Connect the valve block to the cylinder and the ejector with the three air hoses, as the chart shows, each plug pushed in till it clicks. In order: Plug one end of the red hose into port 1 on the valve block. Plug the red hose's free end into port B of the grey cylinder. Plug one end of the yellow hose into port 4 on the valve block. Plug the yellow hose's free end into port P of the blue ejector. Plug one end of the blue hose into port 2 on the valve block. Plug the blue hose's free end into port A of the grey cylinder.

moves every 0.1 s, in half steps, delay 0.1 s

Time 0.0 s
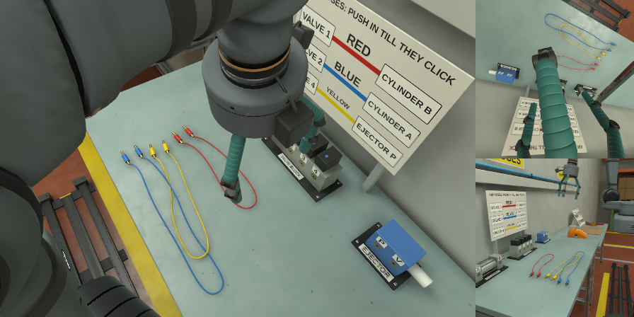C556 R510596318509599515401511489128e470523259

hold
B500504500
B500514500
B500529500
B501542500
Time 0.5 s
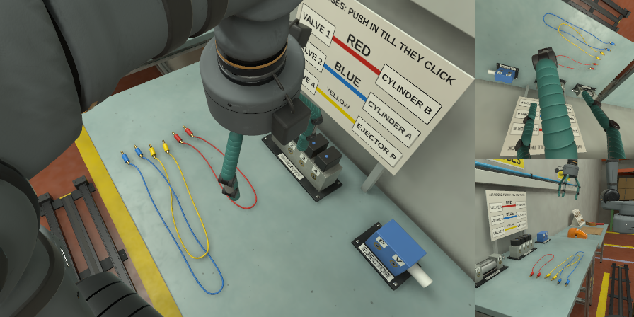C556 R509596321509598515401510489128e468523261

B501552500
B500558500
B501561500
B501560500
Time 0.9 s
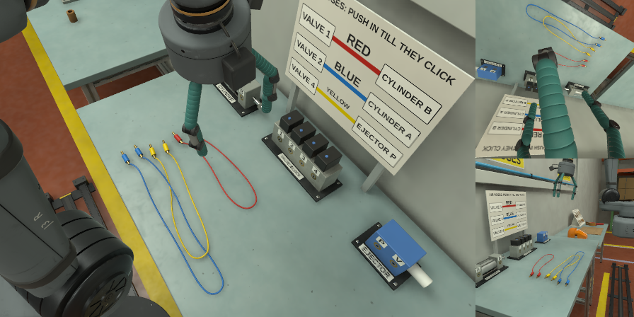C556 R495596341509599515401511489128e457523279

B501554500
B501545500
B500534500
B500521500
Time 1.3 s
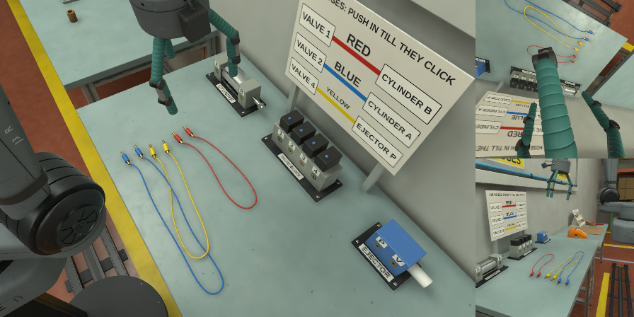C556 R482596361509599514401511489128e442523301

hold
hold
hold
hold
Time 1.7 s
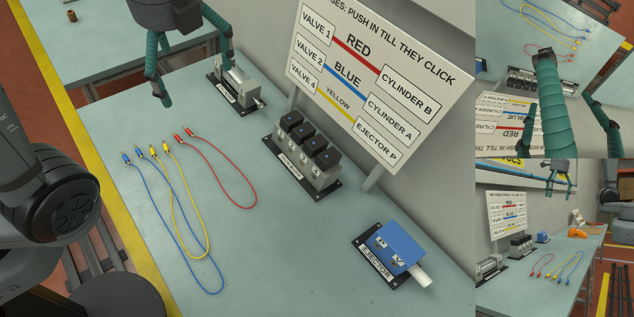C556 R481596362509599515401511489128e441523303

hold
hold
hold
hold
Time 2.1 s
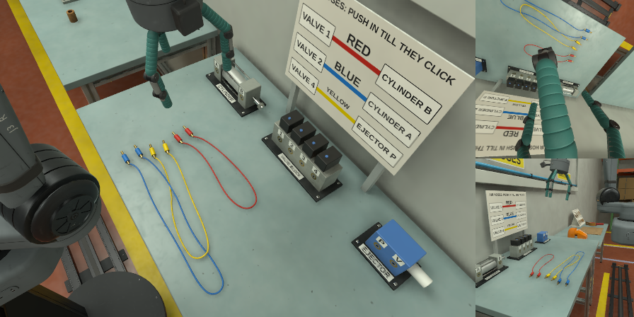C556 R481596362509599515401511489128e441523303

R500502500
R498508501e500508500
R500520500e500520500
R500532500e500534500
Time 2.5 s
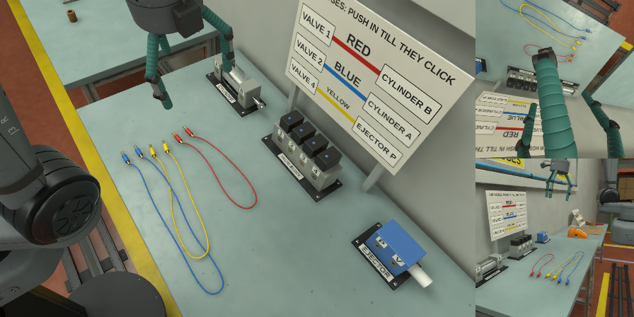C556 R481597362509599515401511489128e441523303

R500542500e500542500
R500552500e500544500
R500554500e500542500
R500546500e500540500
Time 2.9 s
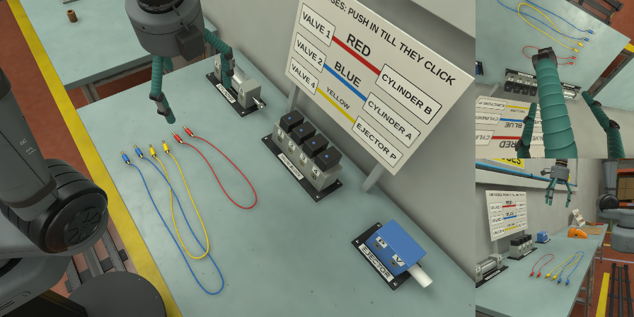C556 R481608362509599515401511489128e441534303

R500538500e500540500
R500538500e500542500
R500540500e500542500
R500542500e500542500
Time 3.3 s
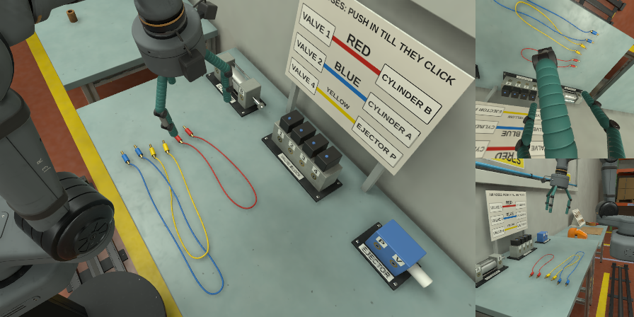C556 R481616362509599515401511489128e441540303

R500542500e500542500
R500540500e500542500
R500540500e500542500
R500542500e500542500
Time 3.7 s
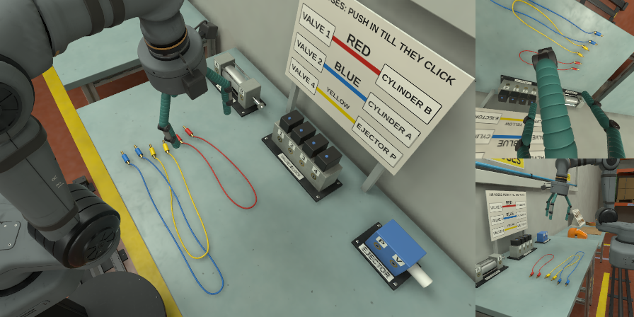C556 R481625362509599515401511489128e441549303

R500542500e500542500
R500542500e500542500
R500536500e500542500
R500528500e500542500
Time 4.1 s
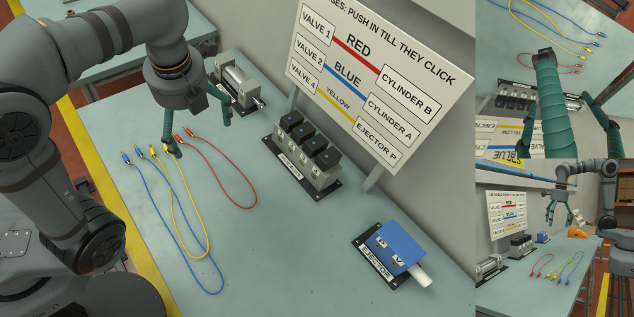C556 R481634362509599515401511489128e441559303

R500514500e500526500
hold
hold
hold
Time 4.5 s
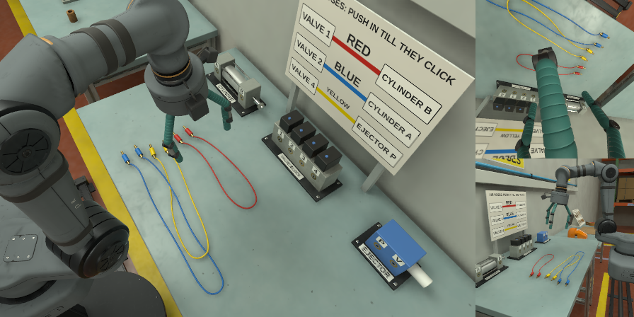C556 R481637362509598515401511489128e441564303

hold
R500502500
R499504503499494498460
R498506508499482496460
R495512518500466493460
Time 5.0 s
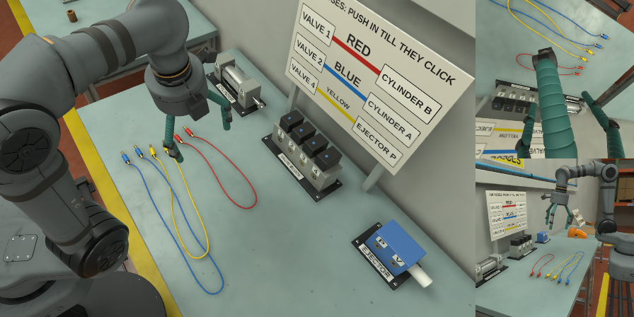C556 R481637362509598515402511486125e441564303

R492518527499448488460
R491522536499434484460
R488524540498428482460
R490526538498428482460
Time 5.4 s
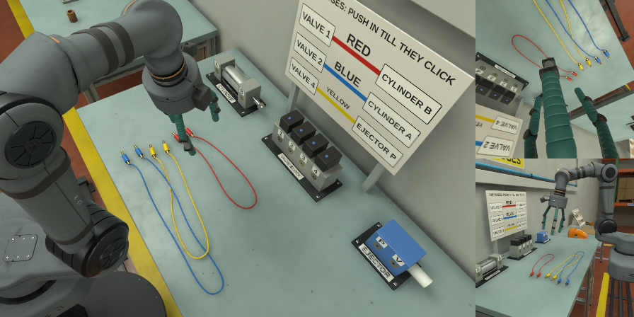C556 R479642370513598518422521441088e441564305

R491526540499426481460
R490526538496428481460
R490528538495428479464
R490528538495428479500
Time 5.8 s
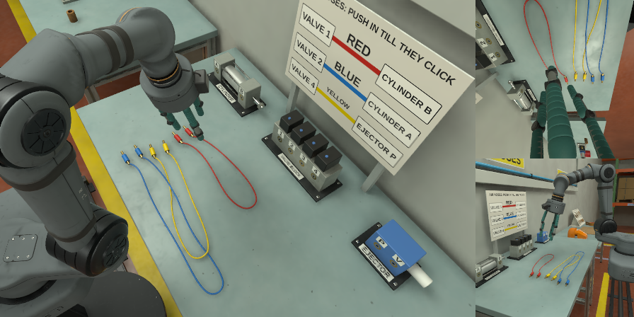C556 R477647377515596522461526412056e442565308

R492528537494428477500
R493528539494428477500
R491528540493428476500
R490530538493428476500
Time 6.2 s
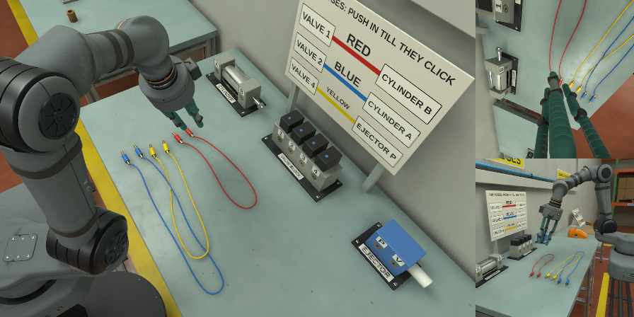C556 R475654387518595527524522406034e444565314

R490532538492428474500
R490532538492430474500
R487534541492430474500
R488536540489430474500
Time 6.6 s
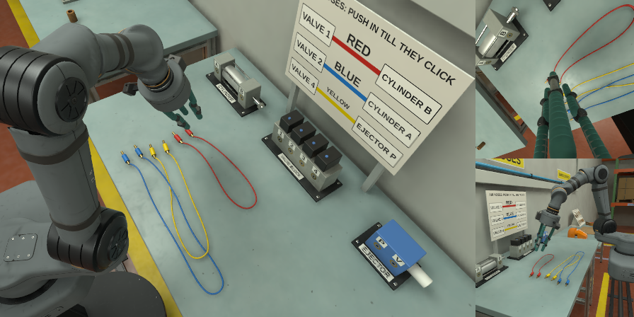C556 R473661394521593531568509427034e444566319

R487540538488430472500
R489544537489432474500
R489544534487436475500
R493538529488448479500
